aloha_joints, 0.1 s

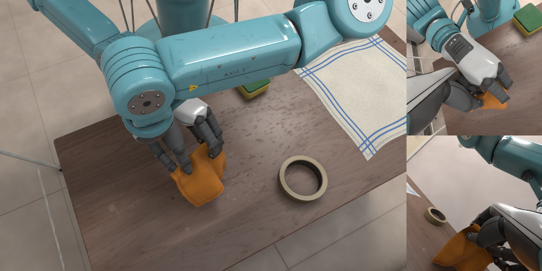R joints 49 -4 -72 69 -164 9 -169, 484 243 606, 26 55 -79, 33 72 61, 1, tips 17 40 123, 22 56 126, 4 56 125. L joints 63 29 -57 92 51 -96 -66, 537 206 614, 25 55 -80, 34 72 60, 1, tips 16 -35 125, 26 -50 125, 4 -51 126. Torso joints 116. Camera 711 302 1099, -44 -15 -89, -32 95 0
[1.093, 0.506, -1.000, 1.607, 0.887, -1.673, -1.148, 0.01, 0.016, -0.035, 0.125, 0.026, -0.050, 0.125, 0.004, -0.051, 0.126, 0.852, -0.071, -1.265, 1.199, -2.859, 0.153, -2.945, 0.01, 0.017, 0.040, 0.123, 0.022, 0.056, 0.126, 0.004, 0.056, 0.125, 0.116]

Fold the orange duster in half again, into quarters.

[1.091, 0.497, -1.009, 1.613, 0.873, -1.676, -1.133, 0.00, 0.018, -0.059, 0.116, 0.020, -0.036, 0.119, 0.005, -0.041, 0.121, 0.844, -0.056, -1.264, 1.219, -2.862, 0.161, -2.945, 0.00, 0.017, 0.055, 0.117, 0.020, 0.043, 0.120, 0.004, 0.050, 0.122, 0.116]
